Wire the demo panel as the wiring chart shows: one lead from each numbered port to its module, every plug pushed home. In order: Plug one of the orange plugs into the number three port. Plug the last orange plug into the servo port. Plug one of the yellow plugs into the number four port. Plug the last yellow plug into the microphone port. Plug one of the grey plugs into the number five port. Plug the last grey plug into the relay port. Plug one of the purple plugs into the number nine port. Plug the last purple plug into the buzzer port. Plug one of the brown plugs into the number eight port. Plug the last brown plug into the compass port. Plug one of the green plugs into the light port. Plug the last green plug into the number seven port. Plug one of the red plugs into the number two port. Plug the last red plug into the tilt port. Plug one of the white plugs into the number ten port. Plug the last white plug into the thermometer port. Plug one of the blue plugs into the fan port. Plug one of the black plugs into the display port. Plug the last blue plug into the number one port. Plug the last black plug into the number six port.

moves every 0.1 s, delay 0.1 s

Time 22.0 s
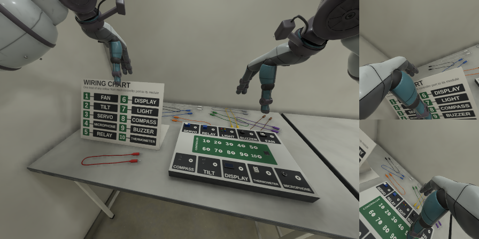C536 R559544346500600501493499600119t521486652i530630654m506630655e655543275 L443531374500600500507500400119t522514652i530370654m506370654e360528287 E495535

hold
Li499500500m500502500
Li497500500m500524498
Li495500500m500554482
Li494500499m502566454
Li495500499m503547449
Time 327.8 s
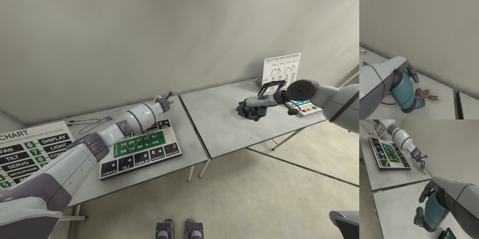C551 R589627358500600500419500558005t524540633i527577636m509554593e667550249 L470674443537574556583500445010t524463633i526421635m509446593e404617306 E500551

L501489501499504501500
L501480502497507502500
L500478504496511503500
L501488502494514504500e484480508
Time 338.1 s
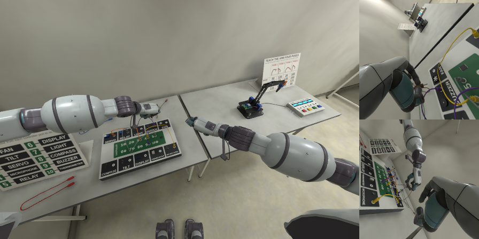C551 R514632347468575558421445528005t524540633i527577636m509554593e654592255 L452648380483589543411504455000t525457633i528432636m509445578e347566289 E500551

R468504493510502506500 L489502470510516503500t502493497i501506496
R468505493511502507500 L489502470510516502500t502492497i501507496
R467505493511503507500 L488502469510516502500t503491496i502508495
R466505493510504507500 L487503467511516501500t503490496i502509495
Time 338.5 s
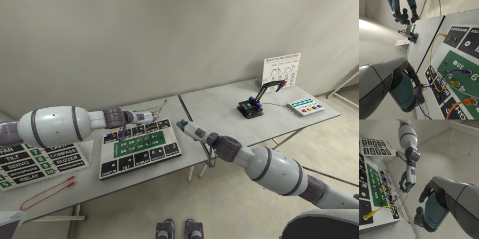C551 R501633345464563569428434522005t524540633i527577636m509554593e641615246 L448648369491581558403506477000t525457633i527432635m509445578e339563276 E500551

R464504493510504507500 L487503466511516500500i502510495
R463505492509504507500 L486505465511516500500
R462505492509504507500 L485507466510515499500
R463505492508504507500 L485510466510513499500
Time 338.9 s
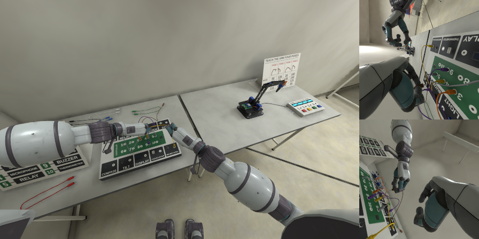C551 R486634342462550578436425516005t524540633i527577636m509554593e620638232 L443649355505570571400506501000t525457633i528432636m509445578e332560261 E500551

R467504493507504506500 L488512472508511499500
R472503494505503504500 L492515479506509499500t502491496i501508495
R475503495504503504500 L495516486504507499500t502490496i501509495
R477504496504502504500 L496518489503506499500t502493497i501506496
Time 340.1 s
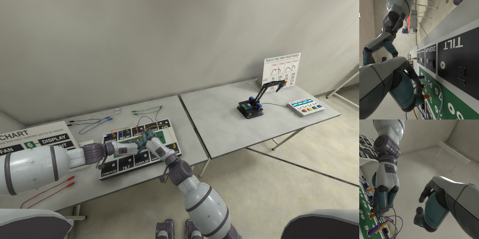C551 R458636338463533587447416510005t524540633i527577636m509554593e568657204 L438665342522558578403508522000t525457634i528432636m509445578e330570244 E500551

hold
L500500500
hold
hold
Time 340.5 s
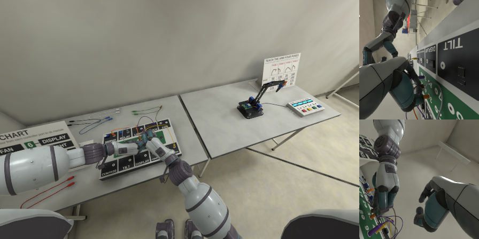C551 R458636338463533587447416510005t524540633i527577636m509554593e568657204 L438665342522559578403508522000t524457634i528432636m509445578e330570244 E500551

hold
L503501499
L506501499501501501500
L506502499
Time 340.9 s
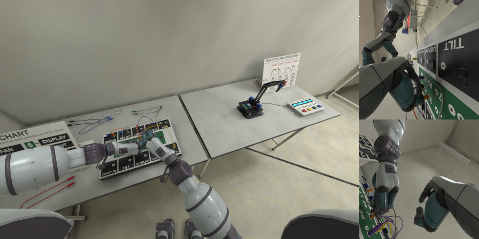C551 R458636338463533587447416510005t524540633i527577636m509554593e568657204 L439665342522558578403507522000t524457634i528432636m509445578e330570244 E500551

L503503500
L500505499
L499504498
L499503496
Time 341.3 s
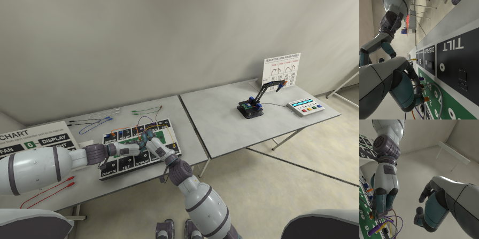C551 R458636338463533587447416510005t524540633i527577636m509554593e568657204 L440667342522558578403506522000t524457634i528432636m509445578e331572245 E500551

L499502495
L499502495
L499502496t501493497i501507496
Lt501492497i501508496
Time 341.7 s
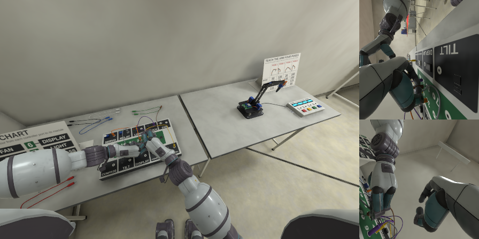C551 R458636338463533587447416510005t524540633i527577636m509554593e568657204 L439667340522558578403506522000t523457633i527432636m509445578e331572243 E500551

Lt502491496i502509495
Lt502490495i502511494
Lt502489495i502512494
Li502512493
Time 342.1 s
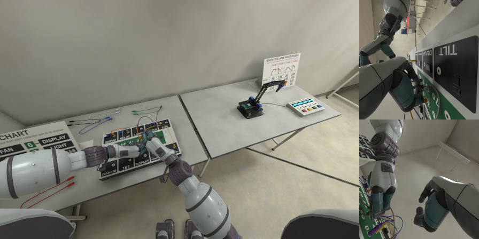C551 R458636338463533587447416510005t524540633i527577636m509554593e568657204 L439667340522558578403506522000t523457634i527432636m509445578e331572243 E500551

Lt502488495
Lt502486493i503514491
L499504499499499499500t503481490i504519488m500500501
L499506498t503480490
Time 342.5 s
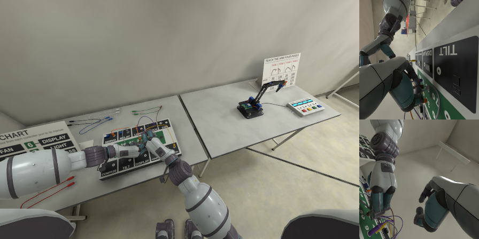C551 R458636338463533587447416510005t524540633i527577636m509554593e568657204 L439667340522558578403507522000t523457634i528432637m509445578e331572243 E500551

L499508498i503520487
L500507500t504480489
L500509500
L500510501
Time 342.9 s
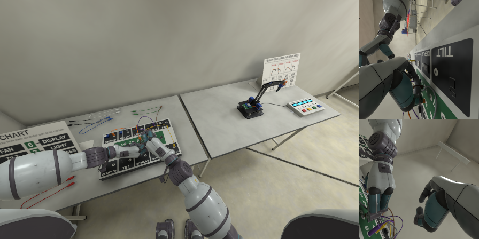C551 R458636338463533587447416510005t524540633i527577636m509554593e568657204 L439669340522558578403507522000t521456633i528431637m509445579e331574243 E500551

L500510500
L500510500
L500509500
L500508500
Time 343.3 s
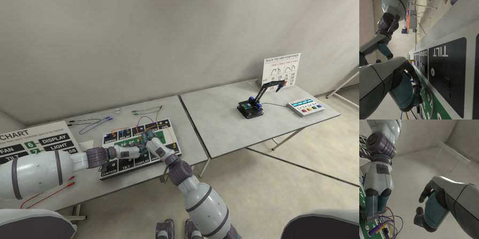C551 R458636338463533587447416510005t524540633i527577636m509554593e568657204 L439671340522558578403507522000t519455633i528431637m509445579e331575243 E500551

L500507500
hold
L500503499
L500500499
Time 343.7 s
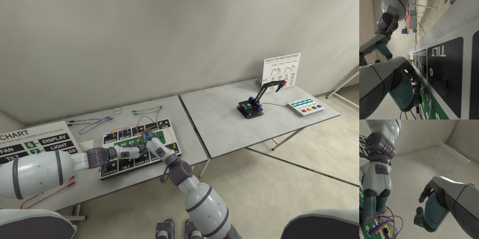C551 R458636338463533587447416510005t524540633i527577636m509554593e568657204 L439671340522558578403508522000t519455633i528431637m509445579e331575243 E500551

L500499499
hold
hold
hold
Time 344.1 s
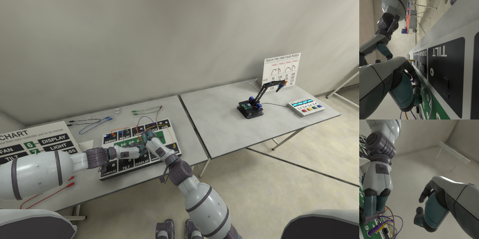C551 R458636338463533587447416510005t524540633i527577636m509554593e568657204 L439671339522558578403508522000t520455633i528432637m509445579e331575242 E500551

hold
Lm500500499
L500500500t506486493i502514490m500500503
Lt505497497i500502495m500501508
Lt504504500i499493498m500501509
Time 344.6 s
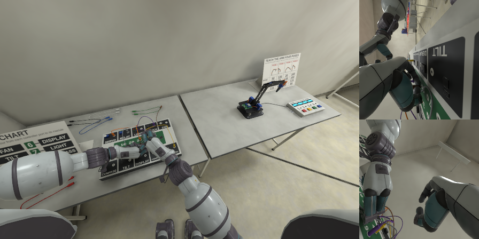C551 R458636338463533587447416510005t524540633i527577636m509554593e568657204 L439671340522558578403508522000t520456633i528431637m509445581e331575243 E500551

L500498500t504505500i499491498m500500508
L501494501t502505501i498491500m500500507
L501492502i499497500
L501493502t500501500
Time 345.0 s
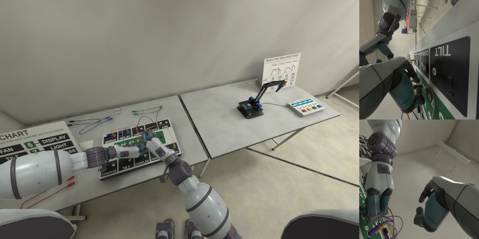C551 R458636338463533587447416510005t524540633i527577636m509554593e568657204 L439669340522558578403507522006t525460633i526422635m509446592e331574243 E500551

L500494502
L500494502t499499500
L501493502
L501493501
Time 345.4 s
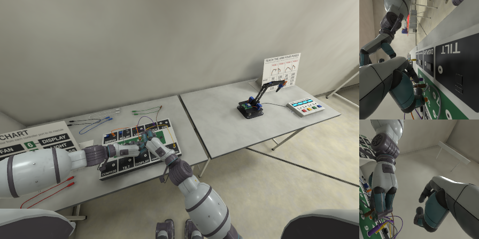C551 R458636338463533587447416510005t524540633i527577636m509554593e568657204 L439667341522558578403507522006t524461633i526423635m509446593e331572243 E500551

hold
L500500500
hold
hold
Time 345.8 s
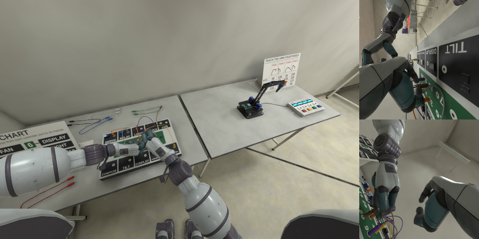C551 R458636338463533587447416510005t524540633i527577636m509554593e568657204 L440665341522558578403507522006t524460633i526423635m509446593e330571244 E500551

hold
Lt500497500i500503500
Lt500496500i500504500
Lt500496500i500504500
Lt500497500i500504500
L500500500t500502500i500504500
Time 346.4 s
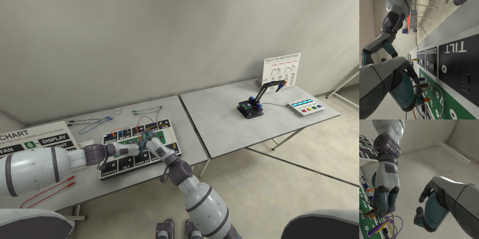C551 R458636338463533587447416510005t524540633i527577636m509554593e568657204 L440665341522558578403507522001t524457633i527426635m509446593e330571244 E500551

Li500505500
Li500505500
L500500500i500505500
Li500502500
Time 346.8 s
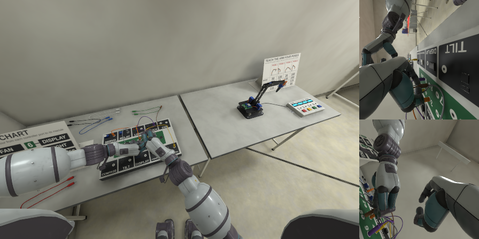C551 R458636338463533587447416510005t524540633i527577636m509554593e568657204 L440665341522558578403507522000t524459633i527432635m509446593e330571244 E500551

Lt501494498i501503498m500500498
Li501503498m500500496
hold
Lt501495498m500500496
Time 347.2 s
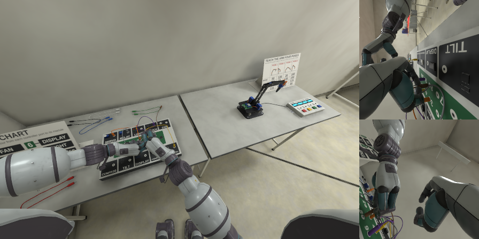C551 R458636338463533587447416510005t524540633i527577636m509554593e568657204 L440665341522558578403507522000t524458633i528433635m509446591e330571244 E500551

L500501500t501494498i500504498m500500496
L500502500m500500496
L500504500t501493497i501505497m500500497
L500506500t501492497i501506497m500500498
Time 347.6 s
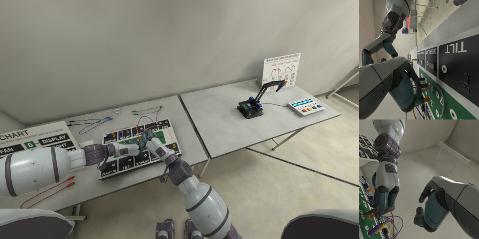C551 R458636338463533587447416510005t524540633i527577636m509554593e568657204 L440665341522558578403507522000t523457633i528433635m509446586e330571244 E500551

L500507500t502492497
L500508500i501507497
L499509500t503491496
L499509501500500500500i501508496
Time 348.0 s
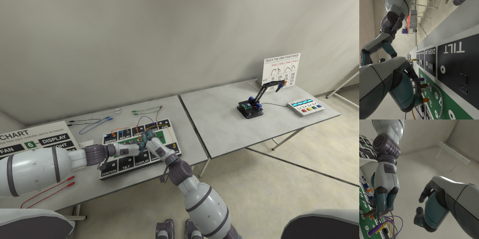C551 R458636338463533587447416510005t524540633i527577636m509554593e568657204 L440666341522558578403507522000t522457633i528433635m509446584e331572244 E500551

L500507502t503490496i502509496
L500508501t503489495
L500509501
Lt504488495i502510495
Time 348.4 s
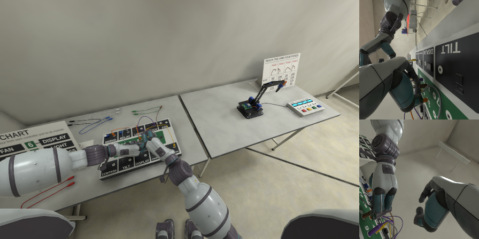C551 R458636338463533587447416510005t524540633i527577636m509554593e568657204 L439667341522558578403507522000t522457633i528433635m509446584e331573244 E500551

hold
L500506502t506487495i501512494m500500499
L500503502
L500501502t506486494i501513492
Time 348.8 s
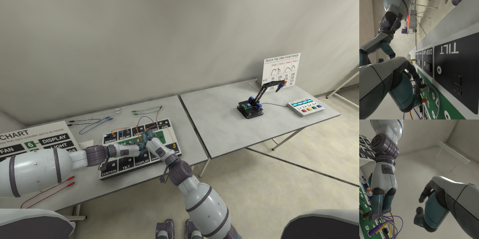C551 R458636338463533587447416510005t524540633i527577636m509554593e568657204 L439668341522558578403507522000t519456632i529433636m509446584e331573244 E500551

hold
Lt506485493i502514492m500499499
hold
hold
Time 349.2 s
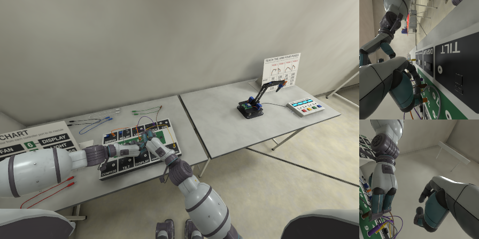C551 R458636338463533587447416510005t524540633i527577636m509554593e568657204 L439667341522558578403507522000t521457633i530433636m509445583e331573244 E500551

R518498505498499498500t500497500i499502500 Lt506483492i502515490m500500498
R537496508495497495500
R548495511493496493500 Lt506482491i503516490
R548495511492496493500
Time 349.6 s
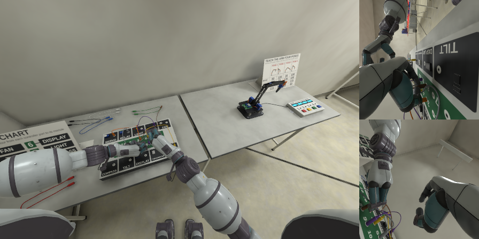C551 R467635339463539584443419512008t524538633i526579636m509554593e581656211 L440667341522558578403507522000t520456633i527433635m509445581e331573244 E500551

R544495510491496493500
R540495508491496493500 Lt507481490i504517489m500500499
R537496508491496492500
R536496508491496492500
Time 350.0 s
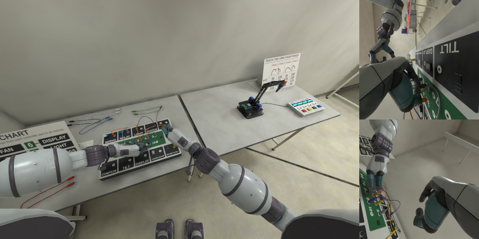C551 R485634342462552577435427518009t524537633i526579636m509554593e614642231 L439667341522558578403507522000t520456633i528433635m509445580e331573244 E500551

R536496509490497493500
R534496508490497493500
R532496507490497493500
R532496507490497493500
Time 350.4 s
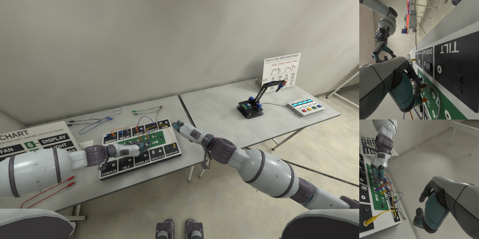C551 R499633345466566567426437524009t524537633i526579636m509554593e636621246 L439667341522558578403507522000t520456633i528433635m509445580e331573244 E500551

R532497507490498494500
R531496507490498494500
R530497506490499494500
R530496507489499494500
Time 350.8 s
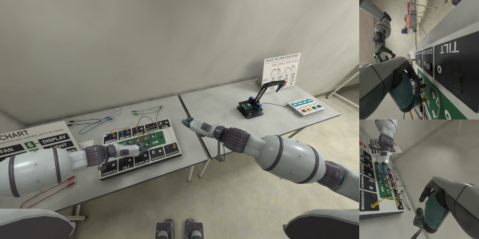C551 R512633347470577557420447529009t524537633i526579636m509554593e650599255 L439667341522558578403507522000t520456633i528433635m509445580e331573244 E500551

R530497506489499494500
R530496507490500495500
R530497506490500495500e513456507
R530497506489500495500
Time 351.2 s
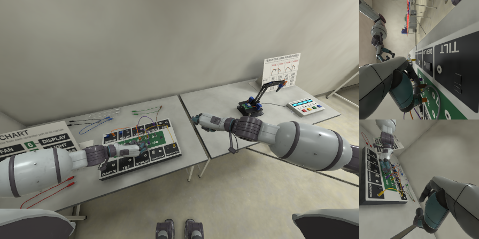C551 R525632349477586545416458536009t524537633i526579636m509554593e658579259 L439667341522558578403507522000t520456633i528433635m509445580e331573244 E500551

R530496507489501495500
R530497507489501495500
R531497506490501495500
R531497506490502495500
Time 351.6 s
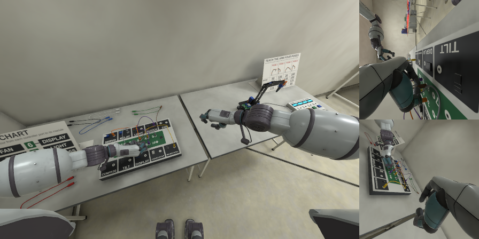C551 R538631351484593532414470542009t524537633i526579636m509554593e662565260 L439667341522558578403507522000t520456633i528433635m509445580e331573244 E500551

R532497506490502496500
R533497507490502496500
R535497507490503496500
R536497507491504496500
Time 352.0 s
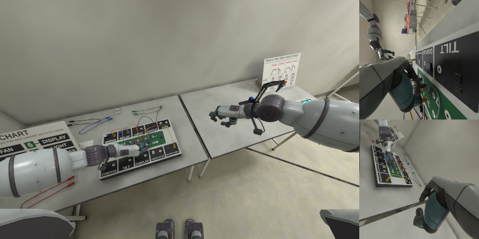C551 R552630353490597520414482548009t524537633i526579636m509554593e664558258 L439667341522558578403507522000t520456633i528433635m509445580e331573244 E500551

R539497508491504496500
R542497508491504496500
R546496509491504496500
R549495509492504496500e503489492
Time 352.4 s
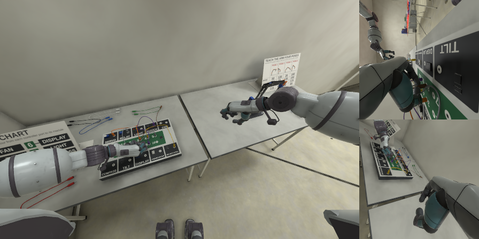C551 R569629355496600508416492554009t524537633i526579636m509554593e666554254 L439667341522558578403507522000t520456633i528433635m509445580e331573244 E500551

R547496509493503497500e503489493
R541496508496502498500
R528498505498501499500
R515499503
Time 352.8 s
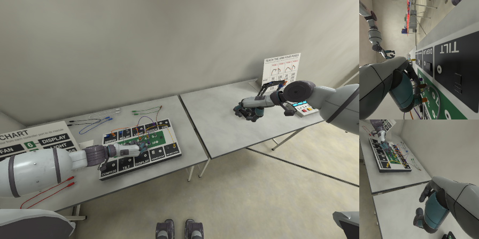C551 R587627358500600500418499558009t524537633i526579636m509554593e667550250 L439667341522558578403507522000t520456633i528433635m509445580e331573244 E500551

hold
hold
hold
R500500500
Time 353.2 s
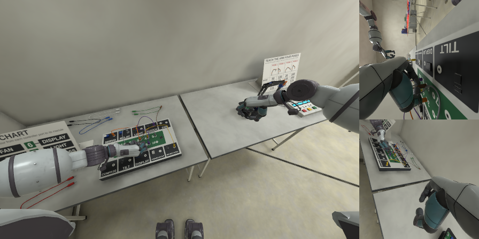C551 R589627358500600500418500558009t524537633i526579636m509554593e667550249 L439667341522558578403507522000t520456633i528433635m509445580e331573244 E500551

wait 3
Lt507481491i504516490
Lt506488494i502509494m500500503
Lt505498498i500497498m500500507
Lt505504500i499490500m500500507
Li499490501m500500508
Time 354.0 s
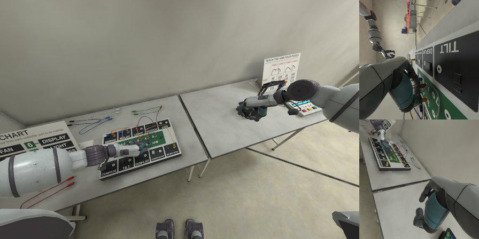C551 R589627358500600500418500558009t524537633i526579636m509554593e667550249 L439667341522558578403507522000t520456632i528431634m509445585e331573244 E500551

Lt504505501i499491501m500500507
Lt502503501i500498500m500501505
Lt501502501
R500495500 L500498498t499500500
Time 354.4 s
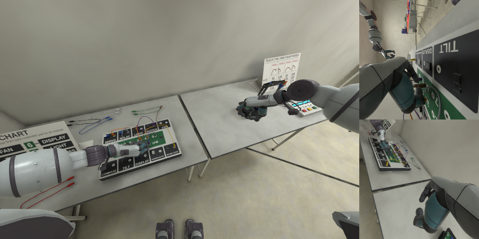C551 R589627358500600500418500558009t524537633i526579636m509554593e667550249 L440668341522558578403507522007t525462633i527422635m509446593e331573244 E500551

R500477500 L498493492t499499500
R500458500 L496486486
R500448499 L496476483
R499449499 L496468486
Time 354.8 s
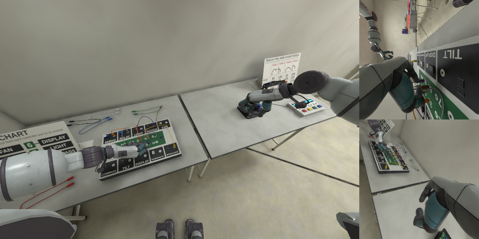C551 R589616358500600501418500558009t524537633i526579636m509554593e668548248 L438664337522558578403507522006t525461633i527423635m509446593e330570241 E500551

R500454500 L497463493498498500500
R500459501 L498463498497496501500
R500467501 L497469502496495501500
R500476501 L495480502496494501500
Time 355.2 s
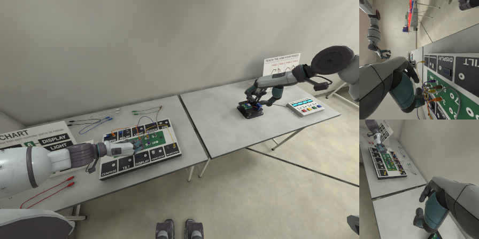C551 R589597358500600501418500558009t524537633i526579636m509554593e668545247 L437649334518561577402507518006t525461633i527423635m509446593e327559237 E500551

R500484500 L493487504496494500500
R500486500 L494490503496495500500
R500487500 L492490504496495501500
R500488500 L492490504495494501500
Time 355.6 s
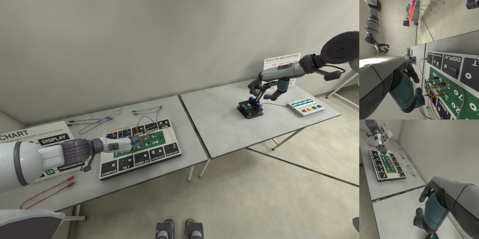C551 R589590358500600500418500558009t524537633i526579636m509554593e668544247 L434644336512565575401507509006t525461633i527423635m509446593e326552237 E500551

R500492500 L488488506493491501500
L483487509491487501500
L479487510489485500500
L478489510489485500500
